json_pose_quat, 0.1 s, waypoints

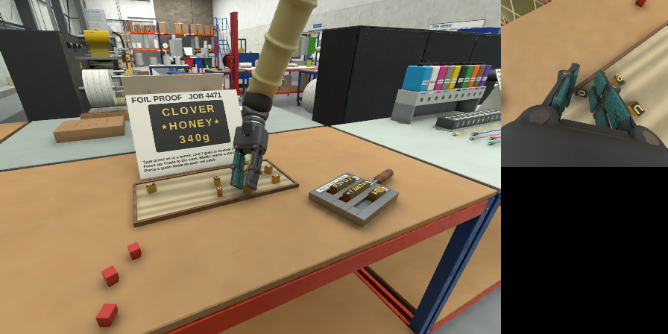R 665 -212 909, -42 50 -76, 87 45 -18, 28. Base. Camera 225 105 1210, 72 -55 -43, -61 -80 0
{"arm": {"position": [0.665, -0.212, 0.909], "rotation": [0.334, -0.513, -0.784, -0.102], "gripper": 0.028}, "base": [0.000, 0.000, 0.000]}

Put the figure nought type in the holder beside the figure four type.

{"arm": {"position": [0.665, -0.212, 0.910], "rotation": [0.335, -0.507, -0.787, -0.102], "gripper": 0.016}, "base": [0.000, 0.000, -0.001]}
